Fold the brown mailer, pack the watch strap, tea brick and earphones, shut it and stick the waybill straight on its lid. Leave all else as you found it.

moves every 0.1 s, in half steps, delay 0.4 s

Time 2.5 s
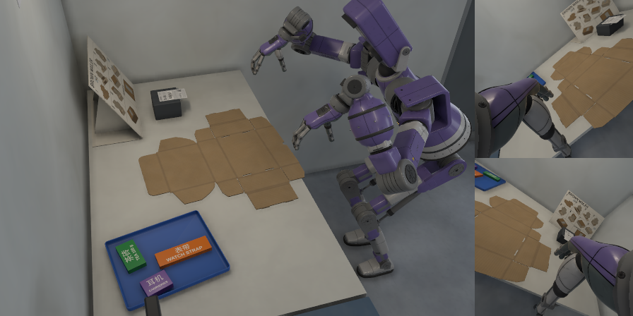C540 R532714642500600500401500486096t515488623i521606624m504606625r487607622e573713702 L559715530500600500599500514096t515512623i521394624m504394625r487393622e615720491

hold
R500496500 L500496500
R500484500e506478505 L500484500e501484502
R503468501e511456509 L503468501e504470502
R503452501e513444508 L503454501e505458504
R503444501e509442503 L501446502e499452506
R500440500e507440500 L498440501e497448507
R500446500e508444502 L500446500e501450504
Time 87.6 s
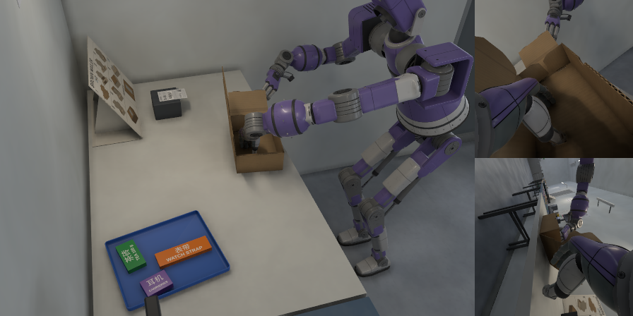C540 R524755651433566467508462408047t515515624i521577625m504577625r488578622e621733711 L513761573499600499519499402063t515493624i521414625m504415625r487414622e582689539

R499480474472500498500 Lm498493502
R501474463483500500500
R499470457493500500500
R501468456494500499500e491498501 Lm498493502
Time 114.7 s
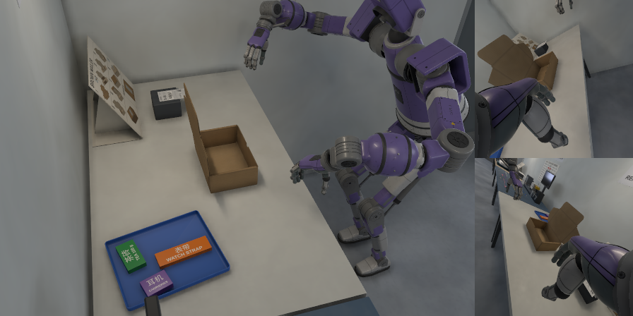C540 R521714654491598485451483414055t515512625i521582625m504582625r488582622e591701720 L556735501500600500571501429072t515497624i521409626m504410625r488409622e644691486

B504505497
R500500500 B508509494
B512513491
B516517488
B519522486
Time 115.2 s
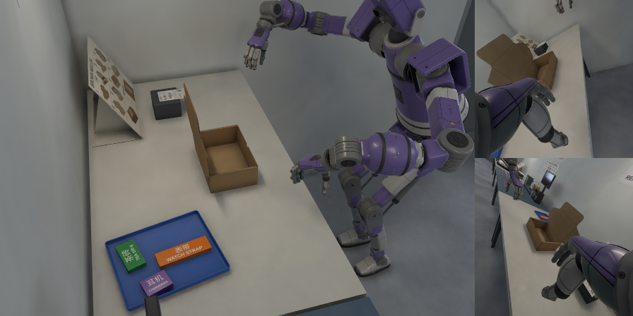C540 R521714654491598485451482414055t515512625i521582625m504582625r488582622e591701719 L556735501500600500571500429072t515497624i521409626m504410625r488409622e643691486

B522526484
B525529481
B528531479
B531533478
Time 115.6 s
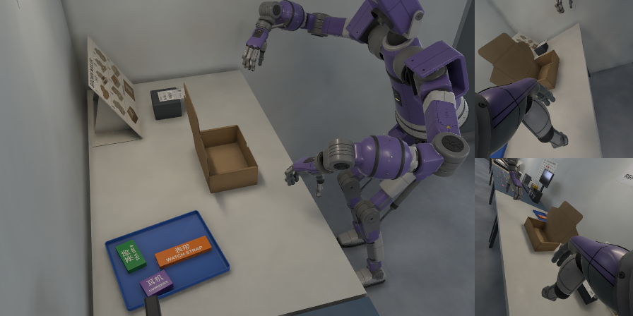C540 R518714652491598485449482416055t515512625i521582625m504582625r488582622e591701713 L549734497500600500569500427072t515497624i521409626m504410625r488409622e635691478

B533535476
B535537475
B536539474
B536540473
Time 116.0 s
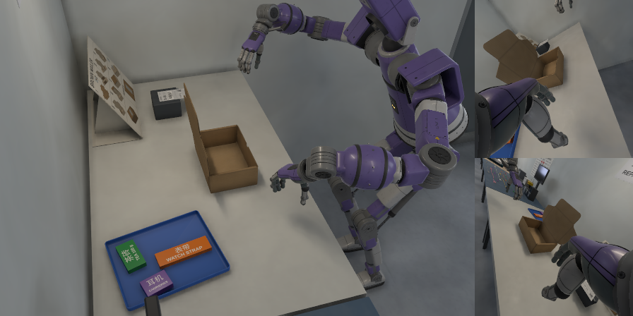C540 R514714646490598486445482418055t515512625i521582625m504582625r488582622e589701705 L538735490500600500565500424072t515497624i521409626m504410625r488409622e624691469

B536540473
B536539473
B536539474
B535538474
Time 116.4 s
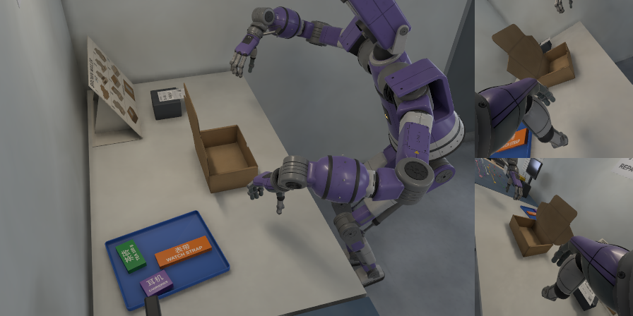C540 R506714637489598486439482423055t515512625i521582625m504582625r488582622e585701689 L517735480500600500559500419072t515497624i521409626m504410625r488409622e598691450

B534537475
B531534477
B530533478
B527530480
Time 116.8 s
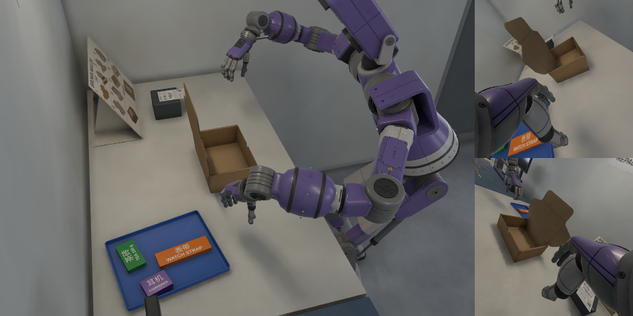C540 R498714630488598487433482428055t515512625i521582625m504582625r488582622e581701675 L497735472500600500553500415072t515497624i521409626m504410625r488409622e576691436

B524527483
B520523485
B517519488
B513514490
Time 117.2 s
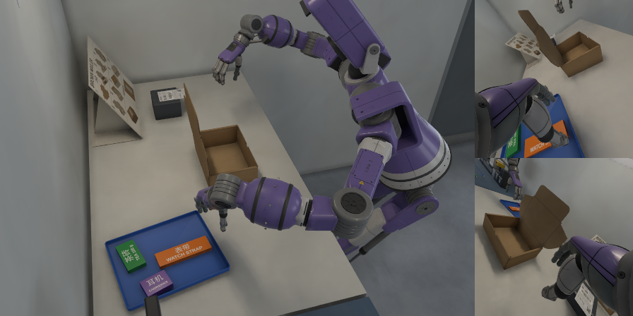C540 R490714623487598488428482432055t515512625i521582625m504582625r488582622e576701664 L479735466500600500547500412072t515497624i521409626m504410625r488409622e556691426

B510511493
B506506496
hold
hold
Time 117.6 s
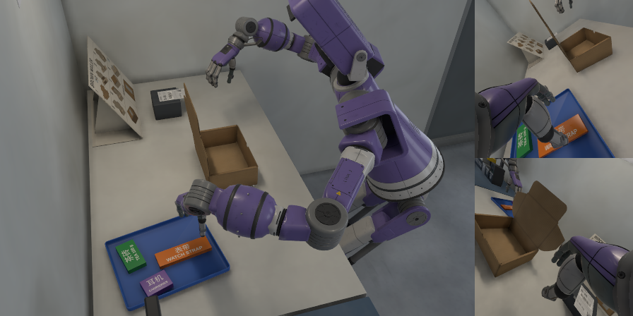C540 R485714619487598489426483435055t515512625i521582625m504582625r488582622e573700657 L468735463500600500543500410072t515497624i521409626m504410625r488409622e544691420

hold
hold
hold
L491530494
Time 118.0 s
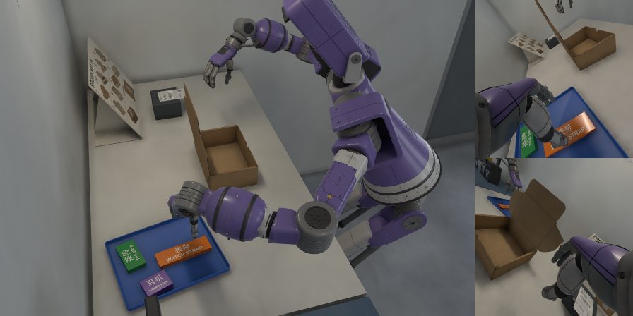C540 R484714619487598489425483436055t515512625i521582625m504582625r488582622e572701656 L465735462500600500542500409072t515497624i521409626m504410625r488409622e542691419

L484558487
L483578485
L484582484
L489578491
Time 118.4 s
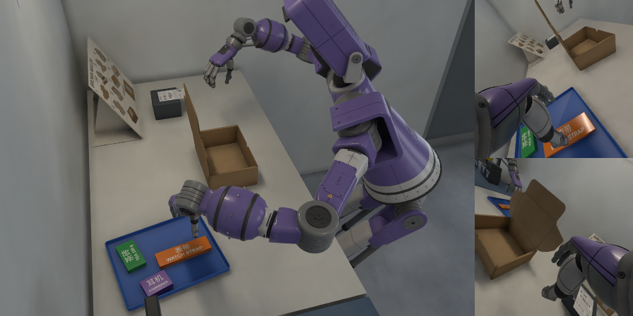C540 R484714619487598489425483436055t515512625i521582625m504582625r488582622e572700656 L465735462500600500542500409072t515497624i521409626m504410625r488409622e542692419

L494572495
L499554498
L502536499
L500518500
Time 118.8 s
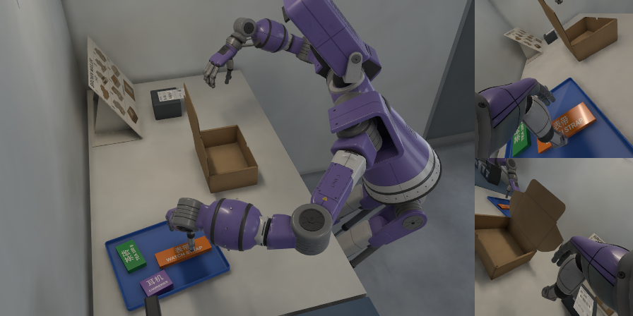C540 R484714619487598489425483436055t515512625i521582625m504582625r488582622e572701656 L461751459500600500542500409072t515497624i521409626m504410625r488409622e540698422

hold
L500502500500500500500m500499500
hold
Lt500497500i500502500m500503500r500502500
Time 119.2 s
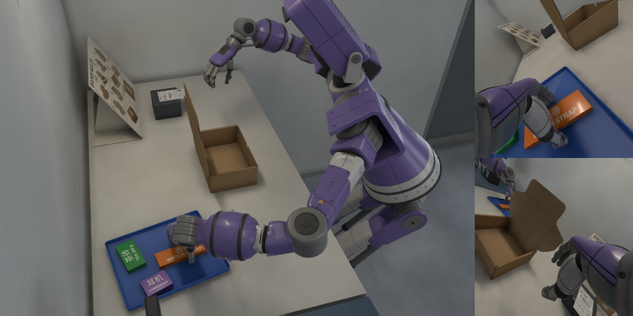C540 R484714619487598489425483436055t515512625i521582625m504582625r488582622e572700656 L461761459500600500542500409072t515497624i521409626m504410625r488409622e539701423

Lt500495500i500504500m500505500r500504500
Lt500495500r500504500
Lt500495500i500504500m500505500r500505500
Lt500495500i500504500m500505500r500505500
Li500504500m500505500r500505500
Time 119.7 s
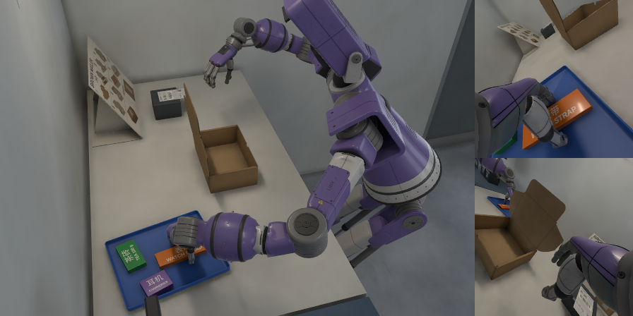C540 R484714619487598489425483436055t515512625i521582625m504582625r488582622e572701656 L461761459500600500542500409070t515496624i521410626m504411625r488410622e539701423

Lt500495500i500504500m500505500r500505500
Lt500496500i500505500m500505500r500505500
Lt500496500m500505500r499505500
Lt500496500i500505500m500505500r499505500
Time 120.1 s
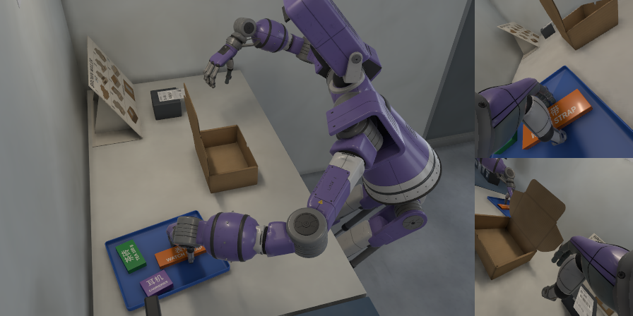C540 R484714619487598489425483436055t515512625i521582625m504582625r488582622e572701656 L461761459500600500542500409058t515490624i521415626m504418625r488416622e539701423

L499500498t500496500i500505500m500504500r500505500
L499498498t500501500i500505500m500499500r500505500
Lt500501500i500505500r500505500
L500498500i500505500r500500499
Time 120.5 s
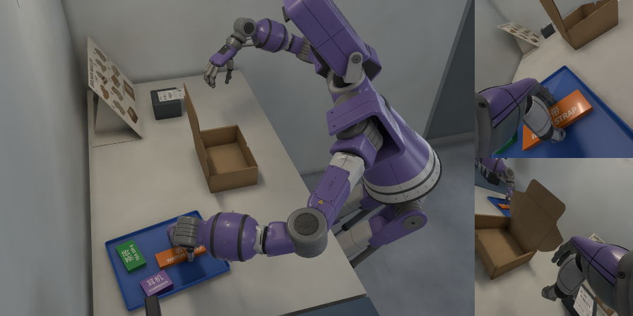C540 R484714619487598489425483436055t515512625i521582625m504582625r488582622e572701656 L461761459500600500542500409051t515487624i521418626m504423625r487422622e539701423

Li500505500r500499500
Li500506500
Lt500492500i500503500m500502500r500501500
Lt501480497i500508498m500505499r500503499
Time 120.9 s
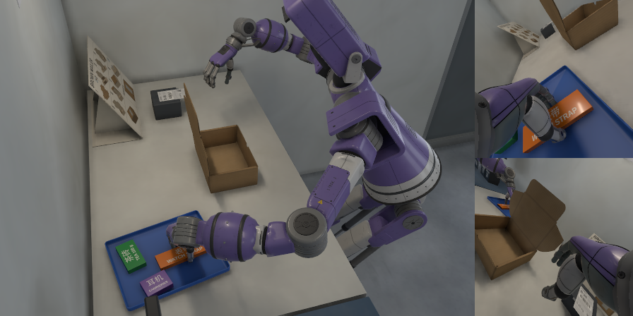C540 R484714619487598489425483436055t515512625i521582625m504582625r488582622e572701656 L461760459500600500542500409050t515488624i521425626m504423625r487426622e539701423

Lt502470494i500513496m500508498r500504499
Lt502470493i499517495r501504499
L500492500t502470493i499520495m500509498
L500476500
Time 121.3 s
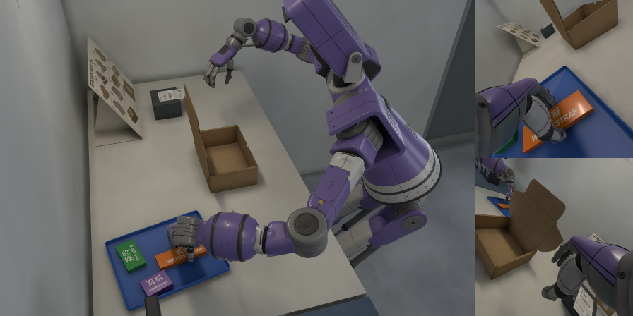C540 R484714619487598489425483436055t515512625i521582625m504582625r488582622e572701656 L461760459500600500542500409048t515488625i521426626m504423625r487425622e539701423

L507448503e508472487
L519416506
L537402518
L553410538
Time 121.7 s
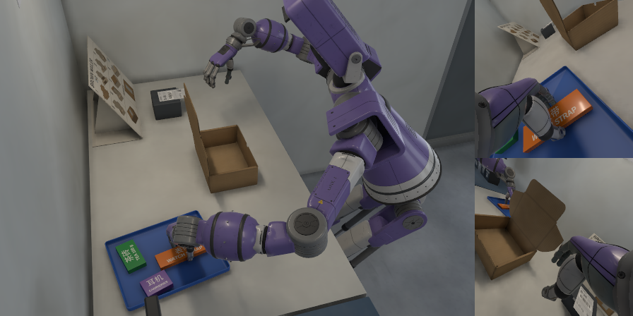C540 R484714619487598489425483436055t515512625i521582625m504582625r488582622e572701656 L461759459500600500542500409044t516485624i521426625m504425625r488426621e539701423

L568432560
L577456576
L582474587
L582480589
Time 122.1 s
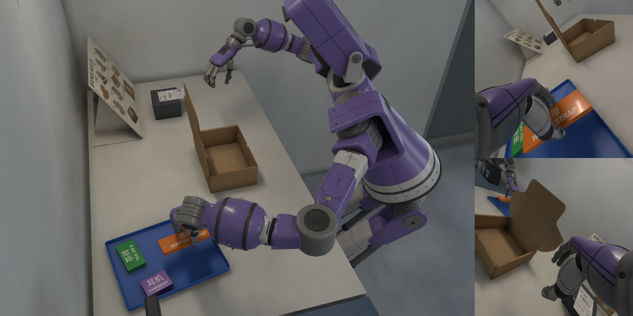C540 R484714619487598489425483436055t515512625i521582625m504582625r488582622e572700656 L466743461500600500542500409044t516485624i521426625m504426625r488426621e543694419

L572484582502494499500
L551490567502480499500
L537494560502468499500
L526496555502462499500
